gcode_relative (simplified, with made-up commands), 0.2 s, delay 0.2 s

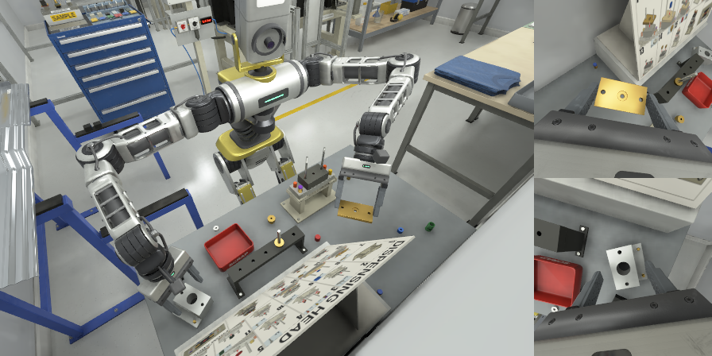R 413 -489 73, 22 13 -97, 48 -88 0, 74. L 520 -41 181, 41 -53 -74, -80 -60 -1, 84. Base. Camera 722 -428 714, -58 36 -73, 57 82 -5

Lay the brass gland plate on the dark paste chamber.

T2 G91 G1 X-21.4 Y3.2 Z11.9 A-0.1 B0.1 C7.5 S73.4
